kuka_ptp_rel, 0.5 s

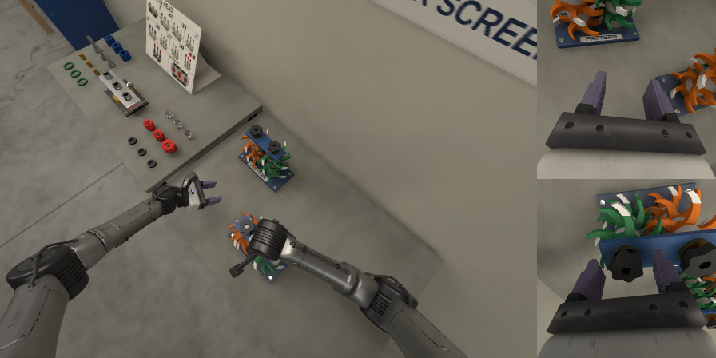R joints 18 11 -60 114 23 -112 108, 303 1 224, 0 0 -100, 66 75 0, 70. L joints 35 39 -74 66 -29 33 -113, 520 198 124, 34 -82 -45, -92 -38 1, 55. Torso joints 591. Base. Head 0 66. Camera 219 0 917, 41 0 -91, 0 -100 0

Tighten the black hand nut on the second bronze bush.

R: PTP_REL {A1 16.43, A2 3.24, A3 -9.37, A4 7.38, A5 18.92, A6 -2.90, A7 18.19}
L: PTP_REL {A1 -0.11, A2 0.02, A3 0.03, A4 0.01, A5 0.02, A6 0.00, A7 -0.08}
